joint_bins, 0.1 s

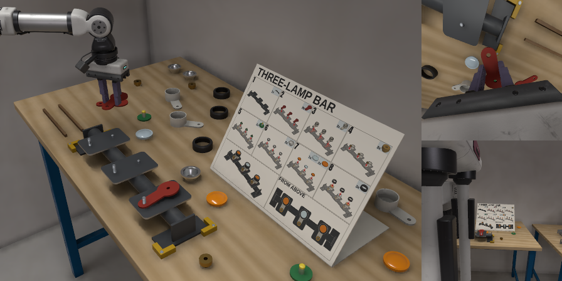R joints -78 98 91 109 83 86 116, 677 192 121, 1 0 -100, -55 83 0, 29. Torso joints 683. Base. Camera 230 -893 711, 50 68 -54, 80 -60 -1

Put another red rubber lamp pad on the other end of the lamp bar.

124 128 124 142 126 128 140 0 128 128 128 128
